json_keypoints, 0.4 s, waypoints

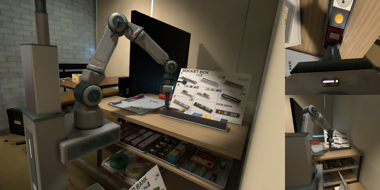R 421 -240 61, 0 0 -100, -89 -46 0, 8. Base. Camera -367 -729 323, 74 64 -22, 66 -75 5
{"arm": {"points": [421.1, -240.0, 181.2, 433.1, -233.5, 61.2, 408.3, -246.2, 61.2]}, "base": [0.0, 0.0, 0.000]}

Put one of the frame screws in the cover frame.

{"arm": {"points": [421.2, -240.0, 181.1, 433.6, -242.1, 61.1, 408.2, -237.1, 61.2]}}
